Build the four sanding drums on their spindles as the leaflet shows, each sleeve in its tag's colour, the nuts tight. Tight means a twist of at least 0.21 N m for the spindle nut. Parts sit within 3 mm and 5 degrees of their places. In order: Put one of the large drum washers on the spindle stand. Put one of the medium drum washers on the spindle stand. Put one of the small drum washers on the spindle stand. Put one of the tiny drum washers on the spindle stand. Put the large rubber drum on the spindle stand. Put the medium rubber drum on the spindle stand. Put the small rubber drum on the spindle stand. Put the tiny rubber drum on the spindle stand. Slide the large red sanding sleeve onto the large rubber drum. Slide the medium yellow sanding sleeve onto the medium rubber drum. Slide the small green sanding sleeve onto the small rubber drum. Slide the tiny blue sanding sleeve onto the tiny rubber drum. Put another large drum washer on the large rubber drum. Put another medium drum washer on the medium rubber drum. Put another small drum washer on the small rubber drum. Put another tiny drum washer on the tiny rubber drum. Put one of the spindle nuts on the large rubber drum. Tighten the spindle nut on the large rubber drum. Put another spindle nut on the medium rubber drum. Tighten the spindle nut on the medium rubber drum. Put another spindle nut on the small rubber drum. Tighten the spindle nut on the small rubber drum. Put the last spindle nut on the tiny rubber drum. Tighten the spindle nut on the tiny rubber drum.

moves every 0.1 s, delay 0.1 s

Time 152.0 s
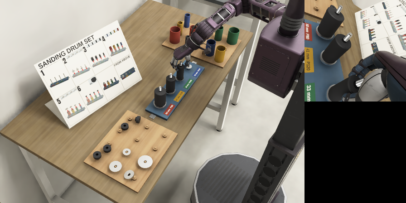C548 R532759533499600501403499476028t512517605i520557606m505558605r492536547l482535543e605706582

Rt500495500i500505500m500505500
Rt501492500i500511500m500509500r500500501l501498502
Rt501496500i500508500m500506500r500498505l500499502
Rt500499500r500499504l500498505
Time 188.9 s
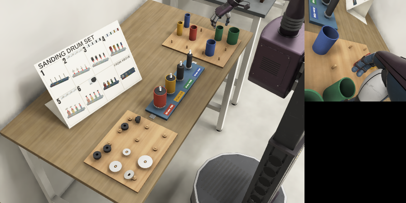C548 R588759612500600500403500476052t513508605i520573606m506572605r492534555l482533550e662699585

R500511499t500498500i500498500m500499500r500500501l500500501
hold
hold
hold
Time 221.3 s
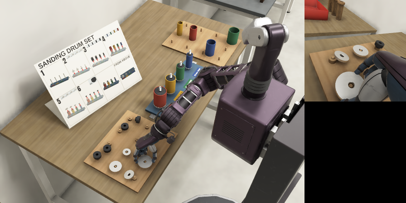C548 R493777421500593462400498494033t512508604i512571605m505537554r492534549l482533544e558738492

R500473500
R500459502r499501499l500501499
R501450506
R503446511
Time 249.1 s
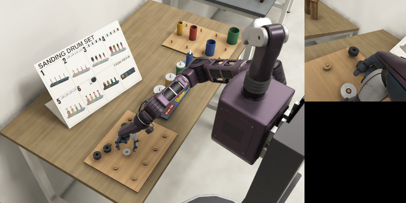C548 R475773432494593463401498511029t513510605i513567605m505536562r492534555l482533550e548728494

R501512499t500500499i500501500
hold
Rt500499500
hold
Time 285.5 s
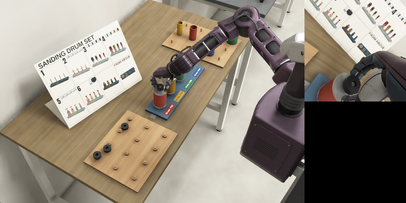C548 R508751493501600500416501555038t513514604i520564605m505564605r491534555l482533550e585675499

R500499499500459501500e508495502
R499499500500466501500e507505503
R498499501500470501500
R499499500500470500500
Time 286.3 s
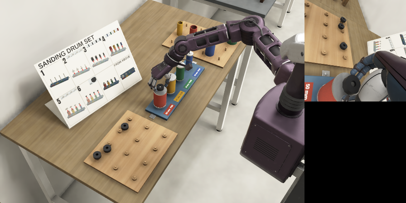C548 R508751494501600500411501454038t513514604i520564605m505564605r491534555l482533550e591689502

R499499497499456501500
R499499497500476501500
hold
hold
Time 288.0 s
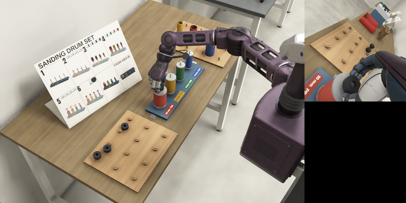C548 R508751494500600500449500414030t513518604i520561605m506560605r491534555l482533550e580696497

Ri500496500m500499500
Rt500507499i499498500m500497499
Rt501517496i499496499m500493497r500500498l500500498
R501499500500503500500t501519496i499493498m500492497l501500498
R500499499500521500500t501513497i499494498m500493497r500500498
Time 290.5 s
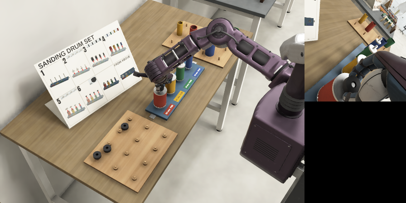C548 R508751494500600500542500591024t512520604i520557605m505556605r492536547l481535542e556672477

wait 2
Rt504516496i499493498m500493497
Rt501506499i500498499m500497499
Rt500499500i500501500m500501500
Rt500497500i500503500m500503500
Rt501495500i500505500m500505500
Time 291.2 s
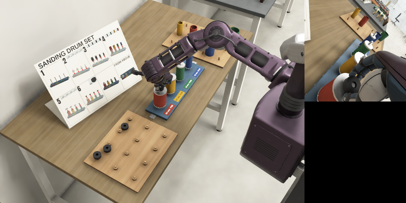C548 R508751494499600501548500588026t511518604i520557605m505557605r492536547l481535542e555673476

Rt501495500i500507500m500507500r500500503l500499503
Rt501497500i500504500r500499503
Rt501499500m500503500r500500505l501498505
R501499498500497500500i500501500r500500503l501499502
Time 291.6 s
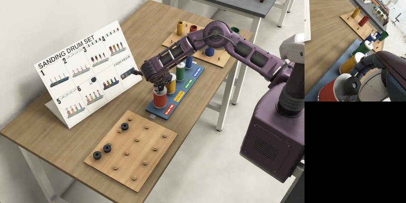C548 R508751494500600500548500588038t512514604i520564605m505564605r492535549l481534545e555673476

R501499499500479500500r500500503e508487505
R501499499500460500500l500500501e518483515
R502500499500449499500r500500502l500499502e533494532
R501500498500446500500e541505540
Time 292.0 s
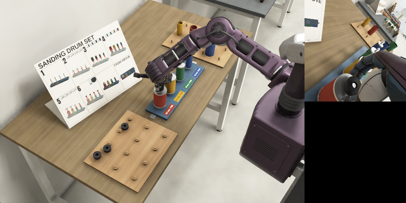C548 R508751494500600500523500597039t512514604i520565605m505565605r492535553l482533547e558669478

R500500499499446500500r500500501l500500501e544514540
R500499499499446500500r500499501l500500501e547517537
R500499499500446501500e547519532
R500499499500446501500l500500501
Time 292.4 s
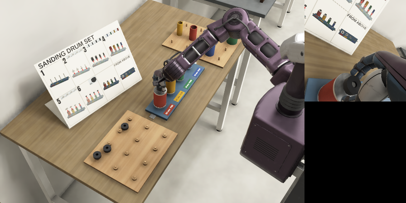C548 R508751494501600500450501586039t512514604i520565605m505565605r492535554l482532549e575673493

R501500499500448501500r500499501e533508516
R500500499500449500500e524503510
R500500500500455500500
R499499501500463501500e506500502
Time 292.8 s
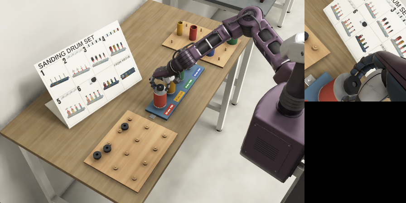C548 R508752493501600500405501530039t512514604i520565605m505565605r492534556l482532550e588676500

R499499500500469501500e510518506
R499499500500468500500e511538508
R500499501500464500500
R501500500499459500500
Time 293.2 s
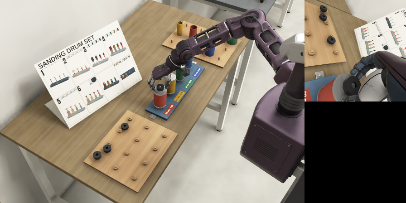C548 R508751493500600501401500488039t512514604i520565605m505565605r492533556l482532550e592682502

R500500498500454500500
R500500497500450500500
R499499497500463501500
R500499497500482501500
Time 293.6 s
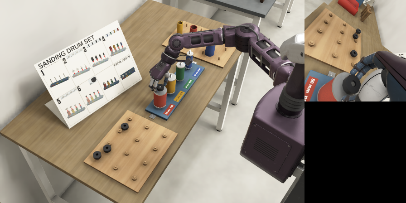C548 R508751494501600500430501429039t512514604i520565605m505565605r492533556l482532550e586695500

hold
hold
hold
R499500499t500505500i500491500m500495500
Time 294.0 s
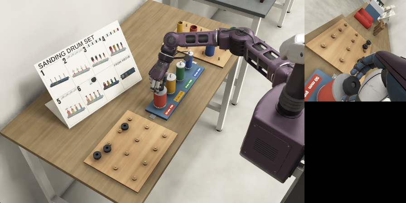C548 R508751494499600500442500419039t512514604i520565605m505565605r492533556l482532550e583697499

hold
Ri500496500m500495500
R501499499500500500500t500504500i500501500m500495500
Rt500501500i499500500m500499500
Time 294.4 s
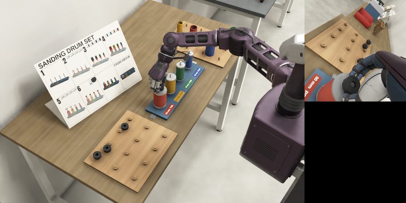C548 R508751494500600500442500419030t512517604i520558605m505560605r492533556l482532550e582697499

Rt501508498i499495499m500497498r500501498l501501499
Rt501513497i499491499m500494498r500500497l501501498
Rt501510498i499493499m500495498
R500499498500508500500t501511498i499492499m500495499r500500498l501500498
R500500499500526500500t501512497r500500498l500500498e521491509
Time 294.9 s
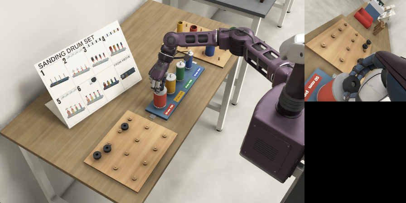C548 R508751494500600500442500419026t512520604i520558605m505558605r492534553l482533548e583697499

R500500499500542500500t502515497i499491498m500493498r500500498
R500500499500546500500t502516496i499490498r500500498l500500498
R500500499500543500500t503518495i499489497m500492497r500500498
R500500499500539500500t503520494i498488497m500491497r500500498l500501498e501460499
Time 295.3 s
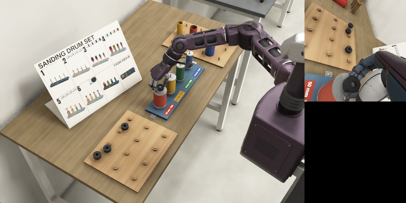C548 R508751494500600500411500455025t511520604i520558606m505557605r492533551l482533546e591691502

R500500498500536500500r500500498e497466497
R501500498500534500500r500501498l500501498e502491500
R500500498500539500500t504520494m499491497e502514502
R500500499500547500500
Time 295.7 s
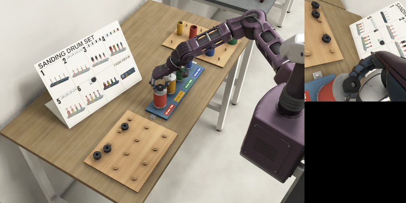C548 R508751494500600500400500504024t510520604i520557606m506557605r492534549l482534544e592681502

R500500499500552500500
R499500499500554500500t505520494r499501499l500501499e472504490
R499500498500553500500e464494485
R500500498501553500500e455481477
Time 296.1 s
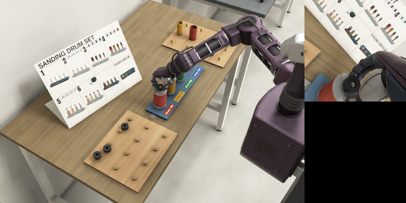C548 R508751494500600499425501566024t511520604i520557606m505557605r492535548l482535543e587686501

R500500498500553499500e451471469
R500500498500553499500e450470462
R500500499500554499500e453476458
R500500499501553499500e458488458
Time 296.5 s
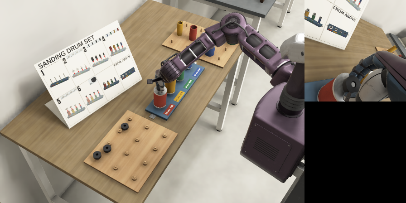C548 R508751494499600499488501599024t512520604i520557606m505557605r491535547l482535542e568676490

R499499498500540499500e472497470
R499499498500519499500
hold
hold
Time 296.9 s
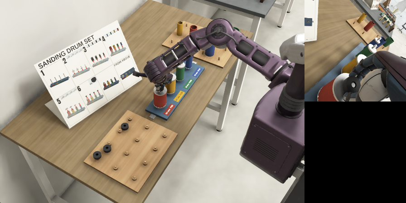C548 R508751494499600500539500592025t511520604i519557606m505557605r491535547l482535542e557673478

Rt505519495i499490497m500493498r500501500
Rt502509498i500495499m500497499
Rt500499500i500501500m500501500r500499500
Rt500497500i500503500m500503500r500499500
Rt500496500i499505500m500505500
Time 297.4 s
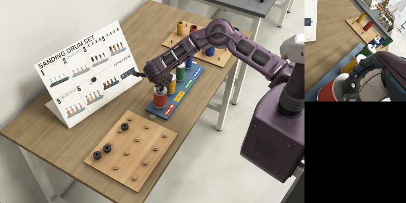C548 R508751494500600501539499592027t511518604i520558606m505558605r491535547l482535542e557673478

Rt501494500i500507500m500507500r500500502l500499501
Rt502496500m500505500r500499503l500498504
Rt502498500i500503500r500501505l500499503
Rt501501500r500499505l501499505
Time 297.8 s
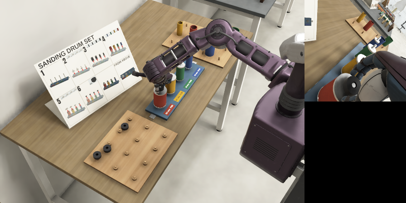C548 R508751494500600500540500592039t512513604i520565606m505564605r492534549l481534545e557673478

R500500499500486500500
R500500499500466500500r500499503l501499503
R501499499500452500500l500499502e528488524
R502499498500448500500l500500501e536498532
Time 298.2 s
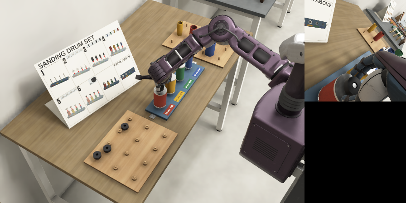C548 R508752494500600500520500598038t512514604i519565606m505565605r492534554l482533548e559671480

R501500498499448500500r500500501l500500501e543511537
R500500499499448500500e546518536
R500499500500449501500e546519531
R500499499500448501500
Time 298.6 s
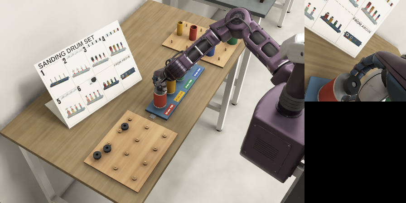C548 R508752494501600500441501581038t512514604i519565606m505565605r492534555l482533550e575673493

R500500499500449501500e533508516
R500500499500451500500e524503510
R500500499500456500500
R499499500500463501500e506499502
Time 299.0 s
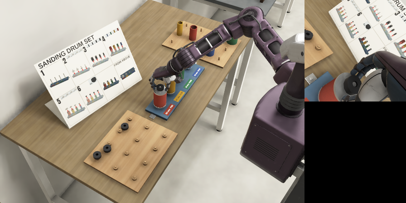C548 R508752493501600500405501532038t512514604i519565606m505565605r492534555l482533550e588677500

R498498500500468501500e508515505
R499499500500469500500e511536508
R501500500500465500500
R502500499500460500500
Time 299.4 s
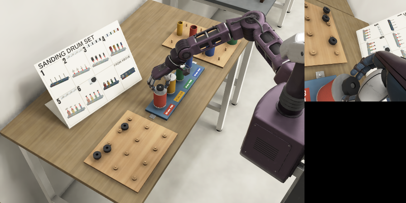C548 R508751494500600500402501479038t512514604i519565606m505565605r492534555l482533550e591682502

R500499498500454500500
R499499498500450500500
R499500498499460501500
R500500497500480501500
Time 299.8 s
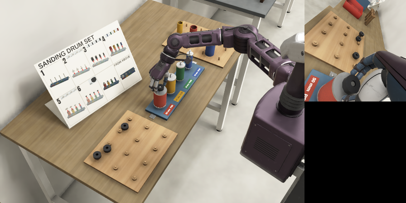C548 R508751494500600500434500425038t512514604i519565606m505565605r492534555l482533550e586695500

R501499498501494500500
hold
hold
R499500499t500505500i501494499m501495500
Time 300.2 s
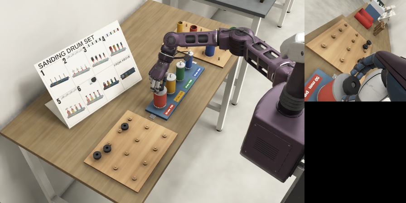C548 R508751494500600500442500418038t512514604i519565606m505565605r492534555l482533550e582697498

hold
Ri500494500m500495500
Rt500504500i500496500m500495500
Rt500499500i500496500m500496500
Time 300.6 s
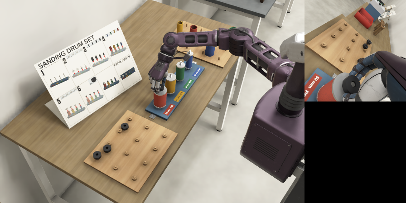C548 R508751494500600500442500419029t513518604i520559605m505560605r492534555l482533550e582697498

Rt501507499i500498499m500497499r500500499
Rt501515496i499494498m500494497r500500498l500500498
Rt502522494i499492498m499492497r500500497l501500498
R501499499500505500500t502520494
R500499499500523500500t502520494i499490498m500490497r500500498l501501498
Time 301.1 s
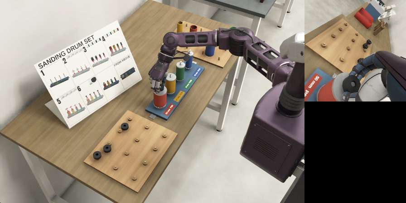C548 R508751494500600500442500419025t513520604i520558605m505558605r492534553l482533548e582697498

R500500499500540500500m500490497r500500498e529485513
R500499498500545500500r500500498l500500498
R500500498500544500500r500500498l500500498e515465505
R499500498500540500500
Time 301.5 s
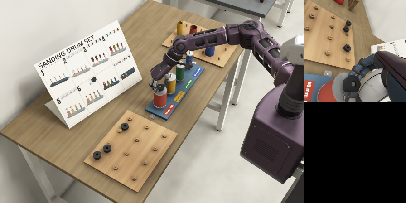C548 R508751494500600500409500458024t512521604i521557605m505557605r492534551l482533546e591692502

R500500498500536500500r500500498l500500498e500469498
R500500498499533500500e500489499
R500500498499537500500e504510502
R500500499500544500500i498491497r500501499l500501499
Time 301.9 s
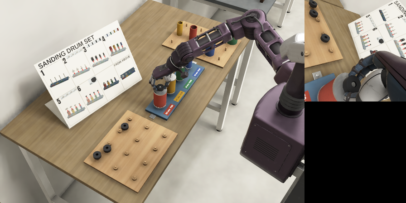C548 R508752494500600500400500507024t511520604i521557605m505557605r492533549l482533544e592680502

R500500499501550500500
R499500499501553500500e476507492
R499500499500554500500e465499486
R499500498500553500500t505520494r500501499l500501499e457485479
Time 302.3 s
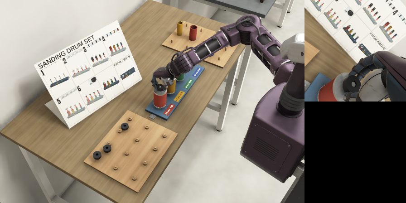C548 R508752494500600499427500568024t511520604i521557605m505557605r492534548l482534543e587685501

R499500498500553499500e452473471
R500500499501553499500e449470463
R500500499501554499500e451475458
R500499499501554499500e457489460
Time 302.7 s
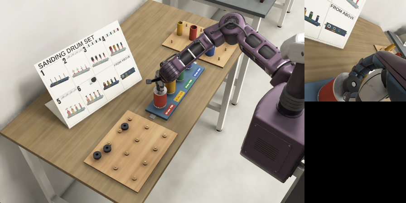C548 R508752494499600500491500600024t512520604i521557605m505557605r492535547l482535543e570676491

R499499499500545499500e467496466
R499499499500525499500
hold
hold
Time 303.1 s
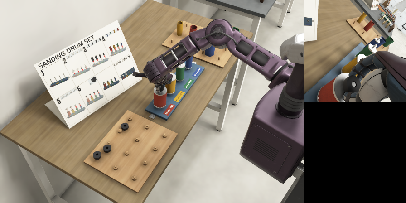C548 R508752494500600501539500592024t511520604i521557605m505557605r492535547l482535543e557673478

Rt504516496i498492498m500493497r500501500
Rt502506499i499497499m500497499
R499499499499501500500t500499500i500501500m500501500r500499500
Rt500497500i501503500m500503500r500499500
R500500498t501496500i501505500m500505500
Rt501495500i500506500m500507500r500499502l500499501
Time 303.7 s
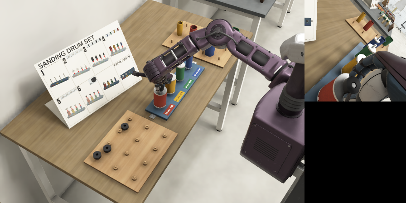C548 R508752494499600500540500592027t511518604i520558605m505558605r492535547l482535543e557673478

Rt501496500m500505500r500499505l500498504
Rt501498500l500499503
R500499498500498500500t501500500m501500500l501499505
R500499499500482500500r500500502
